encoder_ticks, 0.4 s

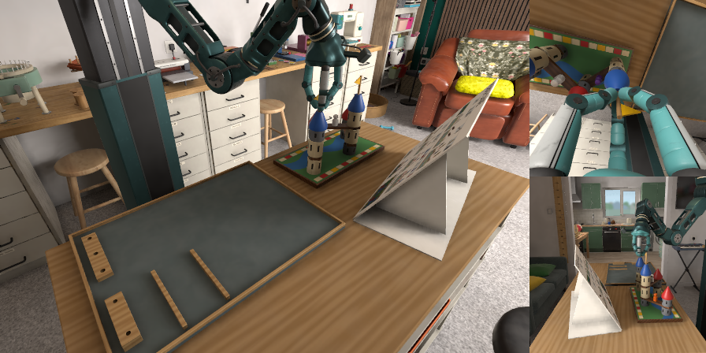R joints -8 37 101 29 -107 147, 550 111 221, 1 -3 -100, -55 -83 2, 4, tips 0 -9 153, 9 5 153, -10 6 153. Torso joints 719. Base. Camera 829 -546 470, -47 68 -56, 83 56 -2
1960,2465,3203,2377,831,3720,4,0,-9,153,9,5,153,-10,6,153,719,0,0,2048

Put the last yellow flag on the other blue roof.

1960,2464,3203,2377,831,3720,22,0,-19,153,17,10,153,-18,10,152,719,0,0,2048
